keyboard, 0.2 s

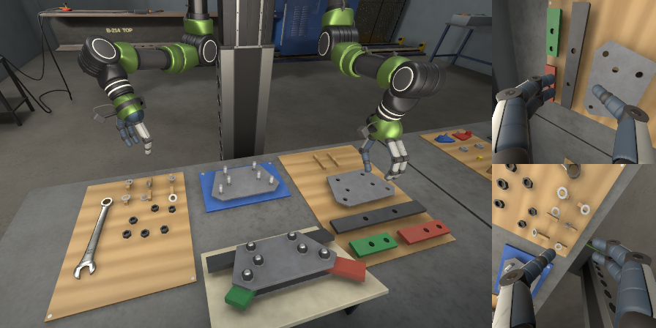R -292 391 549, 0 100 0, -79 0 62, 55, tips 0 -37 146, 12 35 146, -12 35 146. L 374 395 471, 10 91 -40, -32 41 85, 55, tips 0 37 146, 12 -35 146, -12 -35 146. Base. Camera 537, 2 63 77, 100 -4 0

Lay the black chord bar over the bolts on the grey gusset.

L> d1 x1
